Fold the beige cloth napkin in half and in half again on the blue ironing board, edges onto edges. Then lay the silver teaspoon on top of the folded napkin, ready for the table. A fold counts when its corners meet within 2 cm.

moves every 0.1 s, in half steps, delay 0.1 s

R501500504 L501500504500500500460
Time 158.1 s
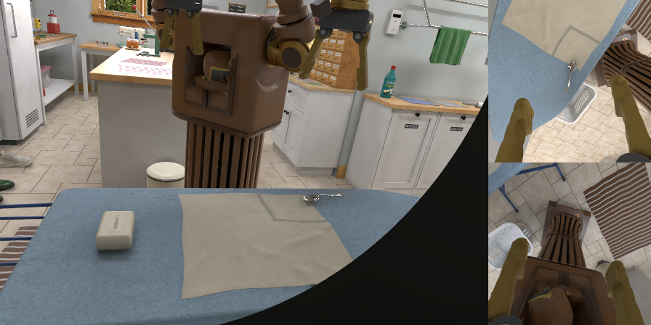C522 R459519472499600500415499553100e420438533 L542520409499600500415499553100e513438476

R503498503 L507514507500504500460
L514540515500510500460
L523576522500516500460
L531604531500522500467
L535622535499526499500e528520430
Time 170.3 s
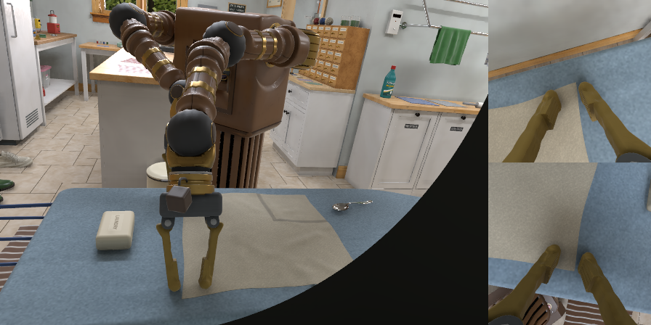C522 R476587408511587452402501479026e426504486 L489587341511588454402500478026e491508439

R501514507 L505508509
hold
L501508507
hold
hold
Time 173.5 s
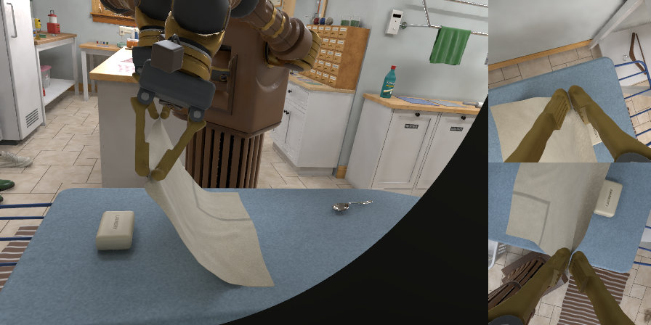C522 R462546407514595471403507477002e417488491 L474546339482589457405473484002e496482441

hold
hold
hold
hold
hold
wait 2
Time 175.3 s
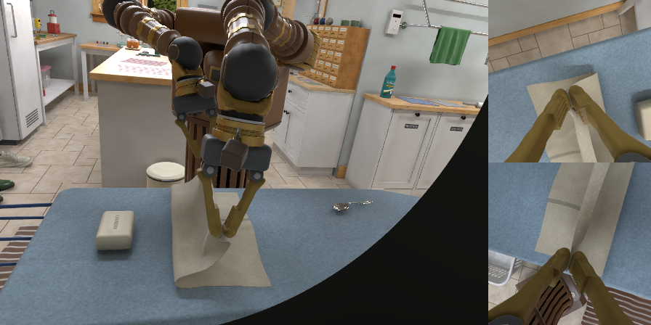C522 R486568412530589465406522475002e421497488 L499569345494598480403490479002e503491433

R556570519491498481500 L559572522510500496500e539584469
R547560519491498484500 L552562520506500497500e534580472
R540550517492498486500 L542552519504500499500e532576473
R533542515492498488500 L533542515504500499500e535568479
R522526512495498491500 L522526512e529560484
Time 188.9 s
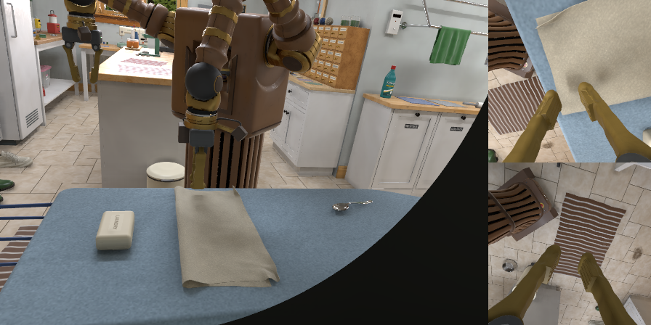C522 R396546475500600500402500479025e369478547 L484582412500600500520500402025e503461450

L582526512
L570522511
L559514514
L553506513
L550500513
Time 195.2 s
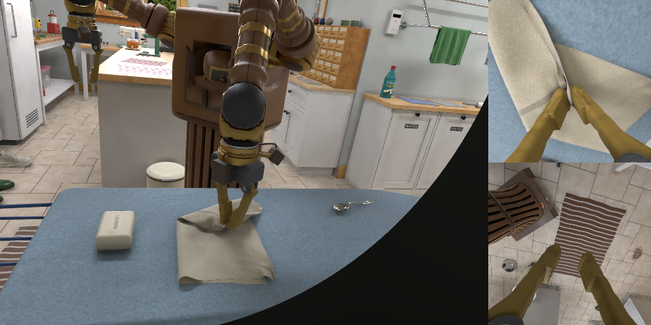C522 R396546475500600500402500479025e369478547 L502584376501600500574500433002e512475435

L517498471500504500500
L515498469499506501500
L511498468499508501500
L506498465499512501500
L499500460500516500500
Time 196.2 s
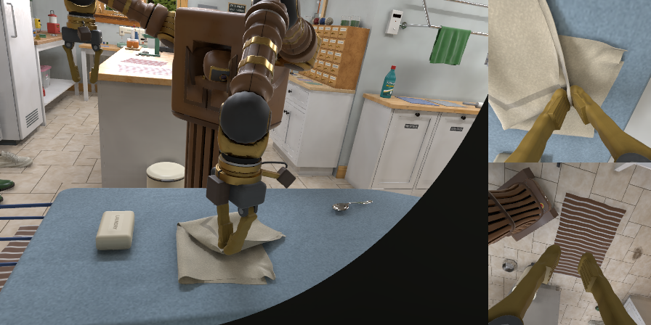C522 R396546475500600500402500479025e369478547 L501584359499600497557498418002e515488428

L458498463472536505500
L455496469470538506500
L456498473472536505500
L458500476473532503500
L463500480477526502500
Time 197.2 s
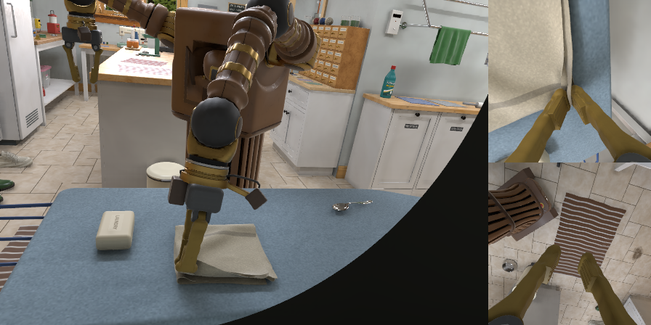C522 R396546475500600500402500479025e369478547 L486585346489595470524473407002e512491429

hold
hold
hold
hold
hold
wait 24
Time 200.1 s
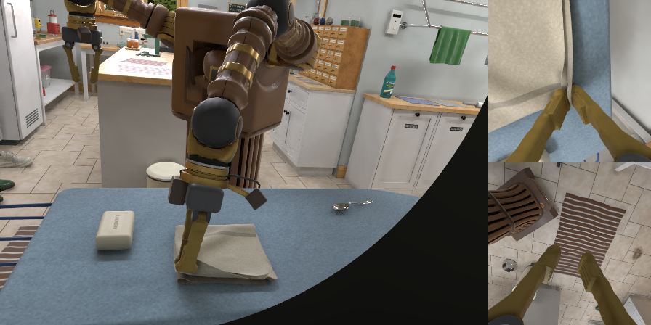C522 R396546475500600500402500479025e369478547 L486585347489595470524473407002e512491429

hold
hold
hold
hold
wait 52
L505498506500500500528
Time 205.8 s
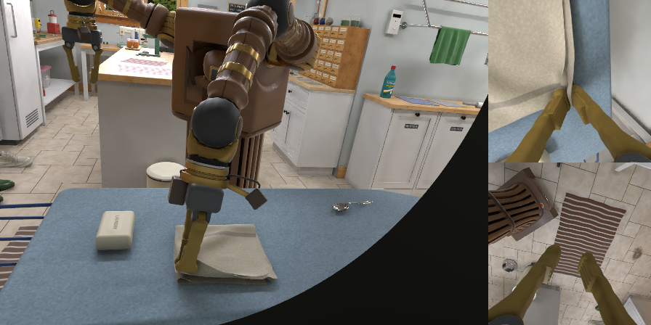C522 R396546475500600500402500479025e369478547 L486585347489595470524473407002e512491429

hold
hold
L504496507
L504496504
L507496490497500500500
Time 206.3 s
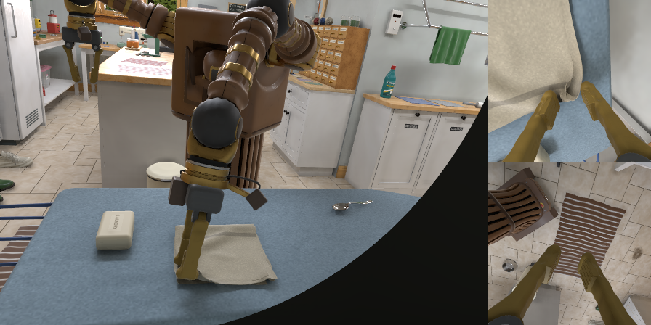C522 R396546475500600500402500479025e369478547 L486585346489595470524473407030e512491429

L515500475496498501500
L521492464493498501500
L523476465491498503500
L532456484491498503500
L549450517499496501500
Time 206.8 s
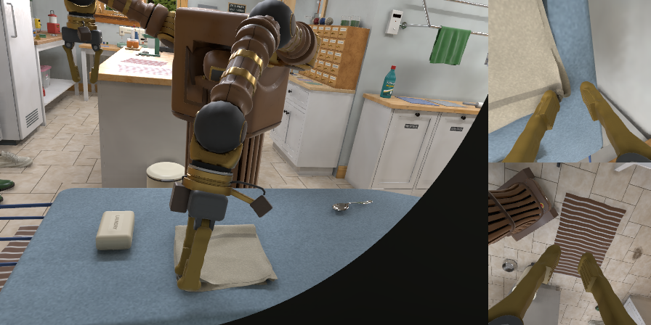C522 R396546475500600500402500479025e369478547 L488584340489594467524470408030e514496427

L573462555504492499500
L590480583510490499500
L600494596511488498500
L601498597514488498500e542454507
L602500599514488498500e544464506
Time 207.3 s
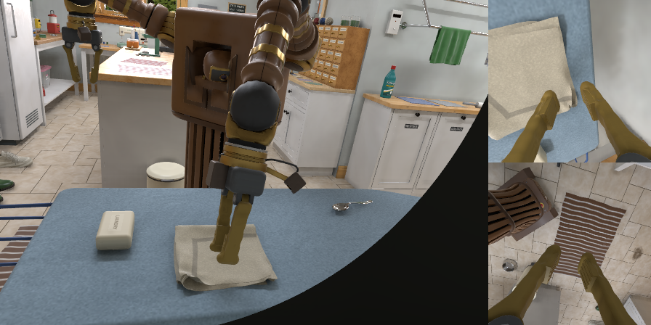C522 R396546475500600500402500479025e369478547 L501577349490594468529472408030e521479430

L605500599514488498500
L605500599514488498500
L605500599514488498500
L604500597516488496500
L605500599516488496500
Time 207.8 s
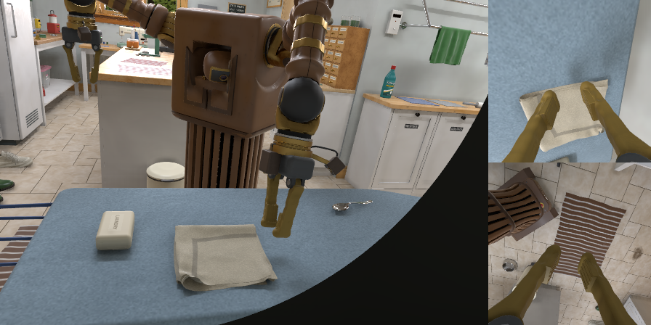C522 R396546475500600500402500479025e369478547 L522578369493597476536480409030e534465435

L605500599516488496500
L605500599514488498500
L605500599514488498500
L605500599514488498500
L605498599514488495500
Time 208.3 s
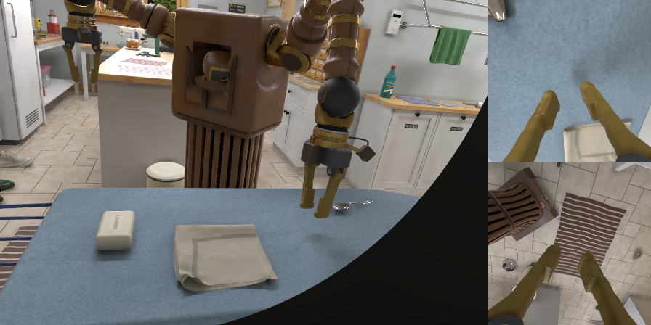C522 R396546475500600500402500479025e369478547 L543578389496599486544489411030e547458440

L605498599514488495500e538496509
L605498596514488495500
L604500595514488498500
L593500583511490498500
L574498568510492496500
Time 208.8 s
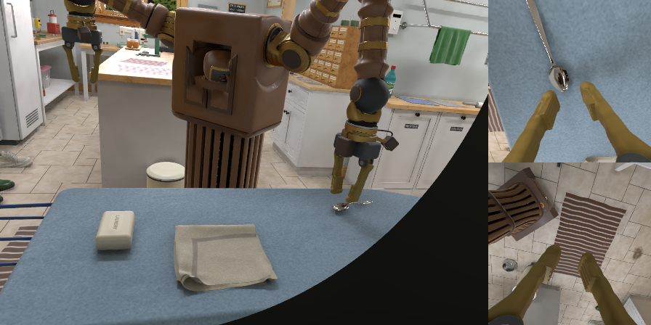C522 R396545475500600500402500479025e369478547 L564578410499600495551497414030e561454446

L548498543507494496500
L526496522
hold
hold
hold
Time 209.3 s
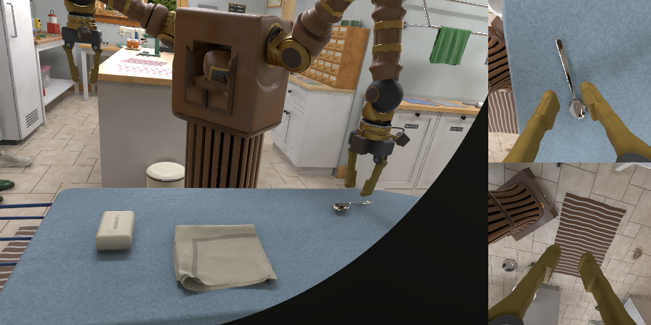C522 R396546475500600500402500479025e369478547 L573578418500600500554500416030e565453449

hold
hold
hold
L504498502
L506498500
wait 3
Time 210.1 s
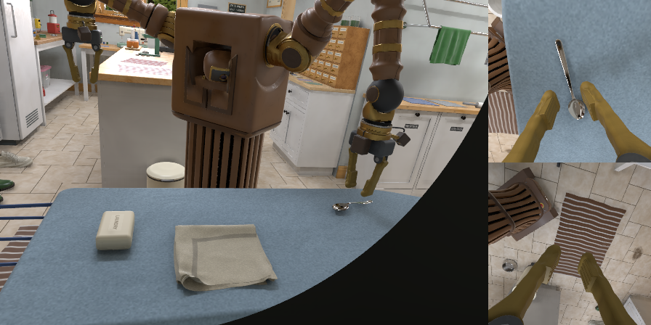C522 R396546475500600500402500479025e369478547 L574578418500600500554500416030e565453448

L503512503
L504530502
L504544502500498500500
L506548500
L503540500
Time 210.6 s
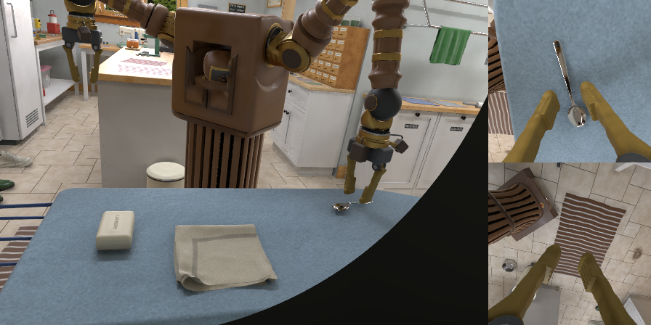C522 R396546475500600500402500479025e369478547 L574584418500600501555500416030e566456446

L503532503
L503518503
hold
hold
hold
L503502503500500500490
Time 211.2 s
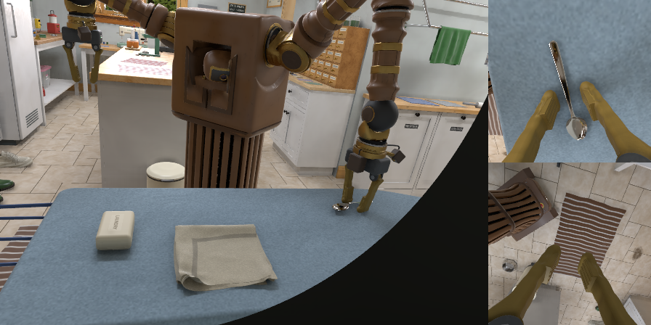C522 R396545475500600500402500479025e369478547 L574589418500600500555500417029e568461442

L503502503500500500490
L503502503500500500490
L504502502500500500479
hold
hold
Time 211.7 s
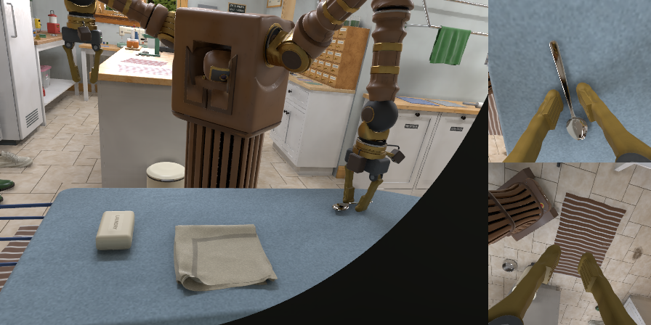C522 R396546475500600500402500479025e369478547 L574589418500600500555500417018e568461442

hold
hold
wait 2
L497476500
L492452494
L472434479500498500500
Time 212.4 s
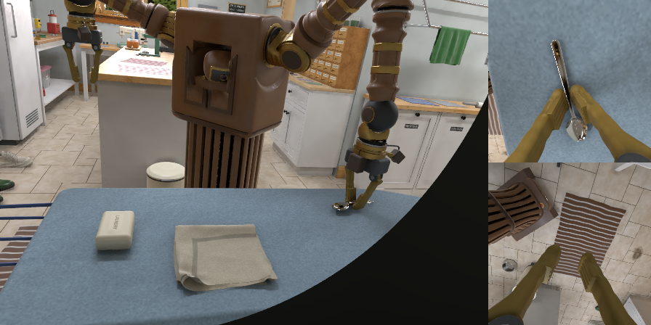C522 R396546475500600500402500479025e369478547 L573588417500600500555500416005e568461442

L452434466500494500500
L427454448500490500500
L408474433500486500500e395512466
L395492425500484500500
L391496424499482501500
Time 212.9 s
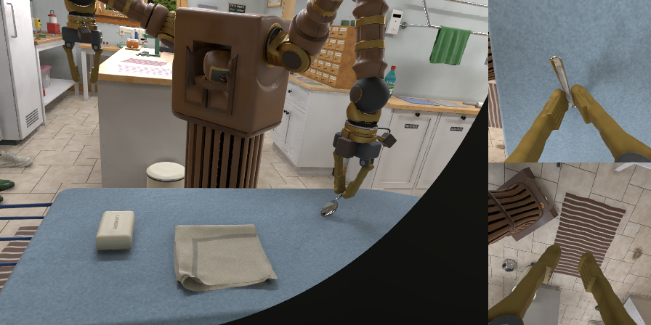C522 R396546475500600500402500479025e369478547 L560578407501600501560500420007e554454444

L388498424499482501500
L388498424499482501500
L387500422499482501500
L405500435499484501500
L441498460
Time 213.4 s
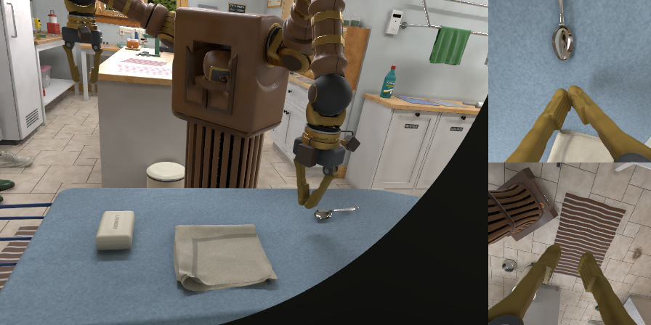C522 R396546475500600500402500479025e369478547 L534578389501600501571500430000e530461438

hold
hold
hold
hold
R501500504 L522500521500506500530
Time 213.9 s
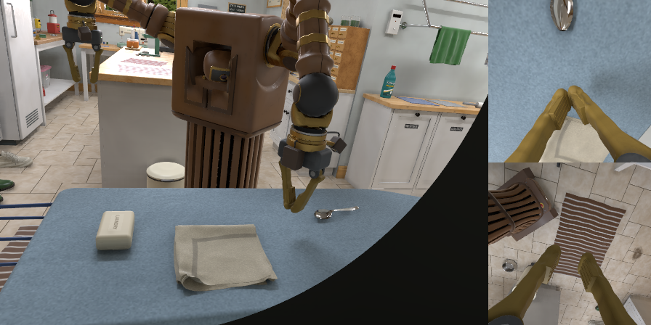C522 R396545475500600500402500479025e369478547 L531578387500600500572500431000e528462437

L548500537500512500500
L581500558500518500500
L603498570499522501500
L615500577499526501500
L614500579500526500500
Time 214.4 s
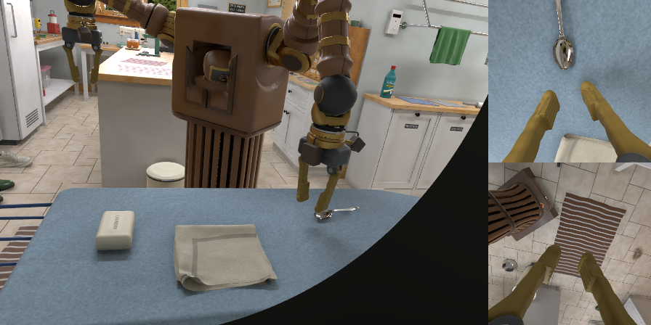C522 R396546475500600500402500479025e369478548 L544578396500600500564500424030e537458439

L599500569500524500500
L579500555500518500500
L550498533500512500500
L526498517
L510498507
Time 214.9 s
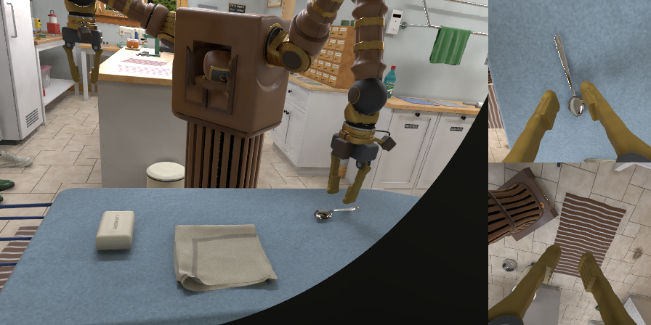C522 R396546475500600500402500479025e369478547 L561578407499600500553500415030e554455443

L504498504500500497500
hold
hold
hold
L503514500
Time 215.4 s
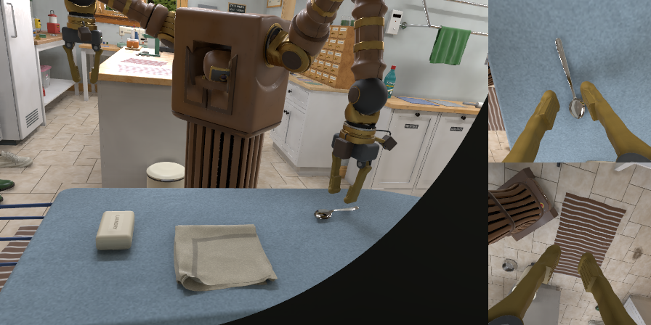C522 R396546475500600500402500479025e369478548 L561578408500600500553500415030e554454443

L504530499500498500500
L504544499
L504548499
L503542500
L503532503
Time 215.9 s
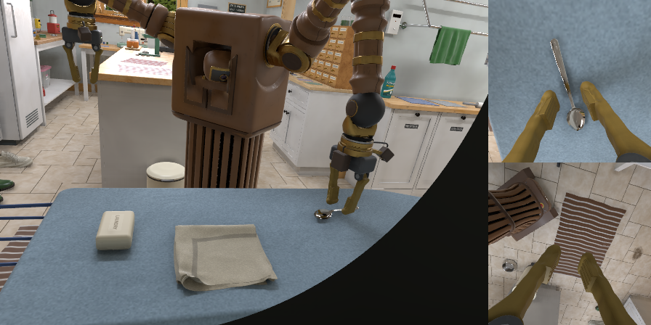C522 R396546475500600500402500479025e369478548 L561586407500600500553500415030e555459439

L503518503
hold
hold
hold
L503504503500500500490
L503504503500500500490
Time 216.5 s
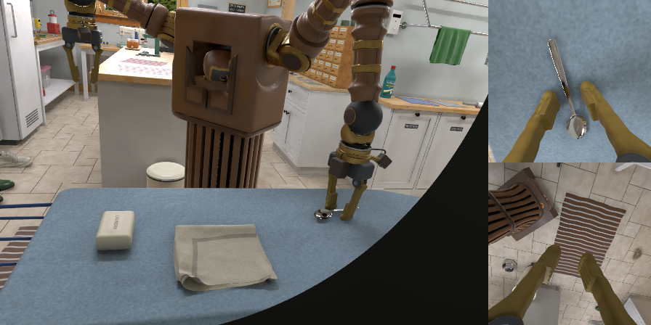C522 R396546475500600500402500479025e369478548 L561589407500600500553500415030e556462437

L503504503500500500490
L504502502500500500479
hold
hold
hold
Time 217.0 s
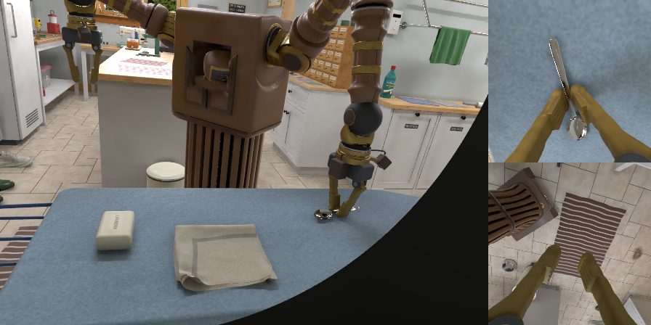C522 R396546475500600500402500479025e369478548 L561589407500600500553500415005e556463437

hold
hold
hold
L499478499
L492456494
L475436482500498500500e450474511
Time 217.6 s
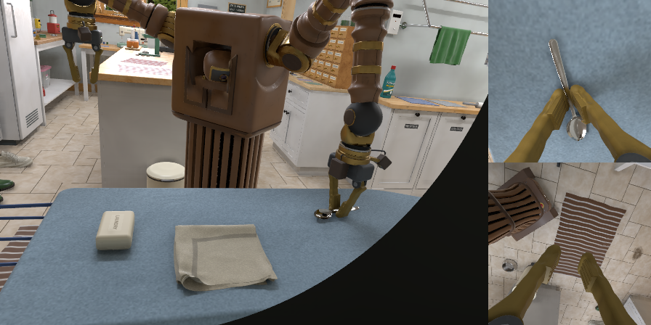C522 R396546475500600500402500479025e369478548 L561589407500600500553500415004e556462437

L456434470500494500500
L431452452500488500500
L413474439500482500500
L398490431500480500500
L392496428499478501500
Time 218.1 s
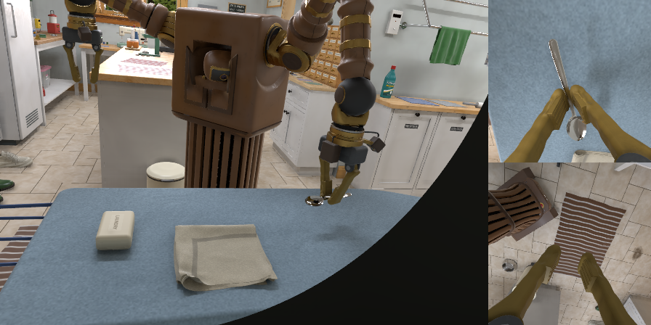C522 R396546475500600500402500479025e369478547 L551578399500600500558500419004e545457440

L391498426499478501500
L391498426499478501500
L391500426499478501500
L392498428499478501500
L392498428499478501500
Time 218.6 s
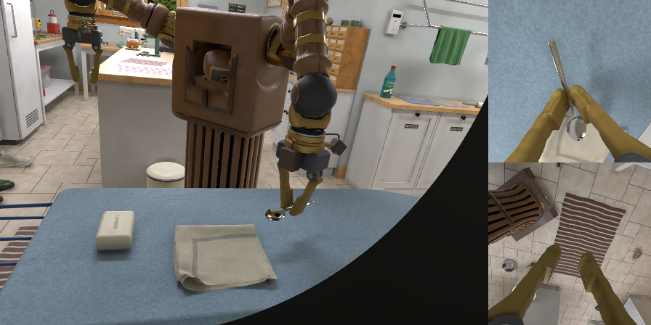C522 R396546475500600500402500479025e369478548 L527578383500600500571500429004e525465436

L394498429499478501500
L398504431499478501500
L407512441499480501500
L434528458499486501500
L463542477
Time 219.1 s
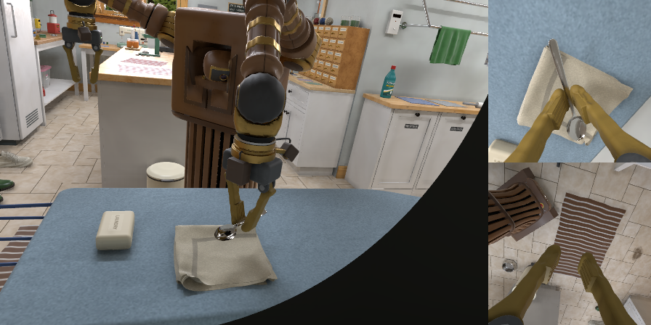C522 R396546475500600500402500479025e368478548 L505579367500600501581500441004e511479433

R503498503 L488548492
L500544500
L503528503
L504514504
hold
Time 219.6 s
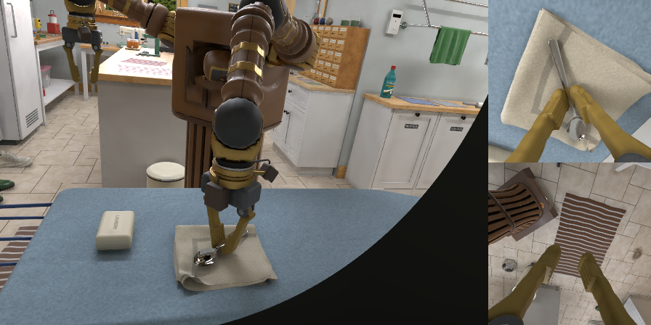C522 R396546475500600500402500479025e369478547 L499588364500600501583501444004e509490430

hold
hold
hold
hold
hold
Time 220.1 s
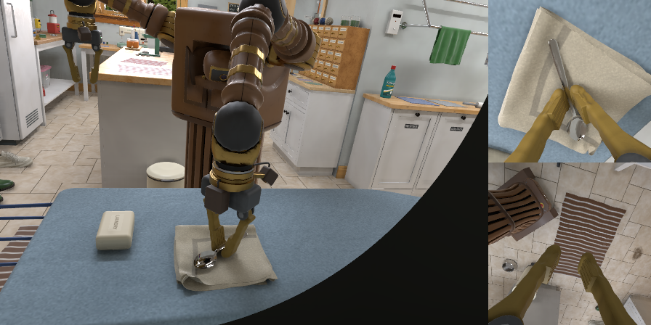C522 R396546475500600500402500479025e369478547 L500588364500600500583500444004e509490430

L500498506
hold
hold
hold
hold
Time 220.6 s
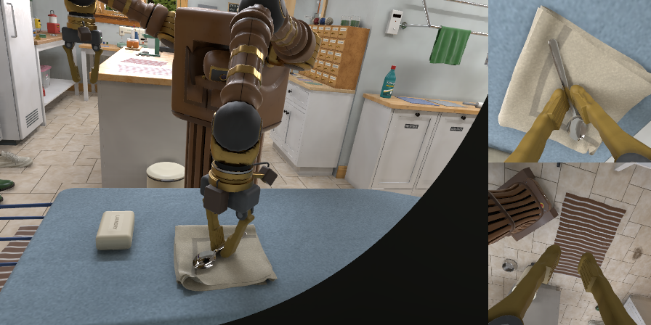C522 R396546475500600500402500479025e369478547 L499588364500600500583500444004e509490430

L503498506500500500530
hold
hold
hold
L505502506
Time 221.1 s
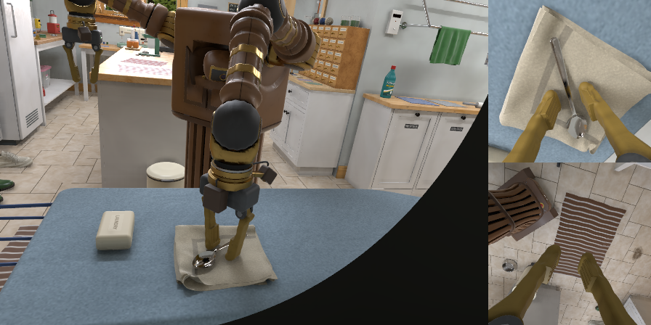C522 R396546475500600500402500479025e369478547 L499588364500600500583500444034e509490430

hold
L505488506
L505466506
L507436513
L509412527
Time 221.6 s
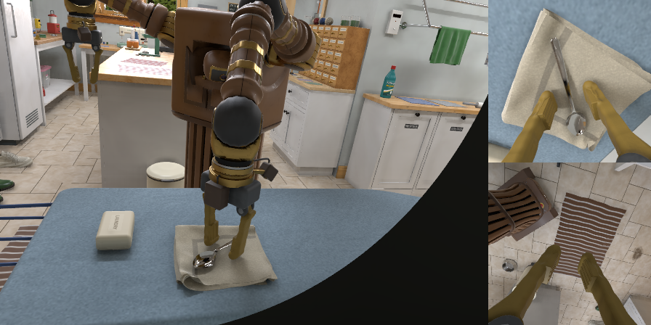C522 R396546475500600500402500479025e369478547 L499586364500600501583500444036e509489431

L514400550e499436525
L521400573e501418540
L527408582500500500500
L525424577
L519446556
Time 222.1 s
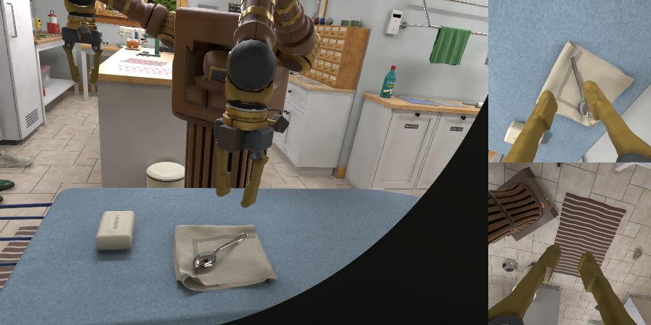C522 R396546475500600500402500479025e369478547 L503565377500600499583500444036e510464443

L511470533
hold
hold
hold
hold
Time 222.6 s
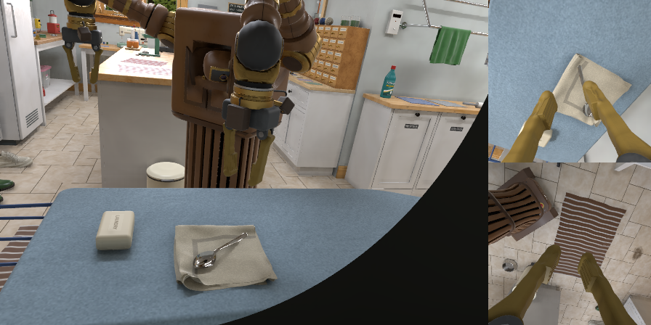C522 R396546475500600500402500479025e369478547 L504561380500600500583500444036e510460446

hold
hold
hold
hold
hold
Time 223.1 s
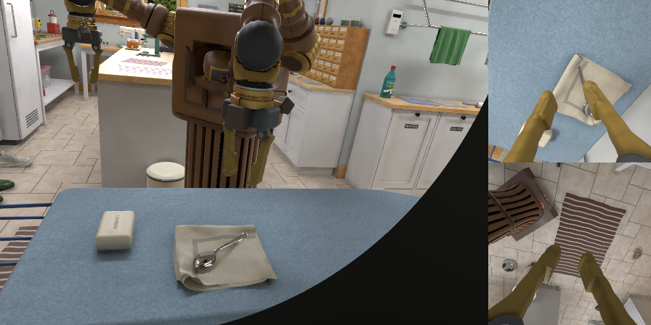C522 R396546475500600500402500479025e369478547 L504561380500600500583500444036e510460446

hold
hold
hold
hold
hold
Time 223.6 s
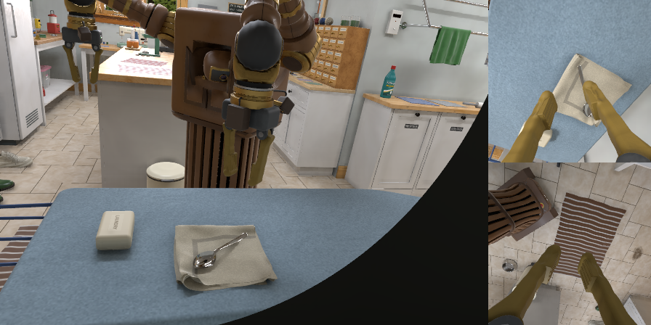C522 R396546475500600500402500479025e369478547 L504561380500600500583500444036e510460446

done
